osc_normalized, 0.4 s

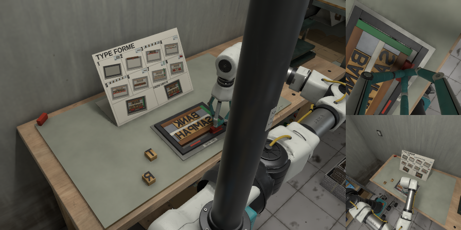R 365 -472 60, 0 0 -100, -100 7 0, 0, tips 0 -1 198, 4 4 199, -3 5 199. Base. Camera -118 246 854, 53 -52 -67, -66 -75 5

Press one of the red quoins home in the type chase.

[0.001, -0.001, -0.015, 0.000, 0.000, 0.000, 0.26, 0.000, 0.000, 0.000, 0.000, 0.000, 0.000, 0.000, 0.000, 0.000, 0.000, 0.000, 0.000]
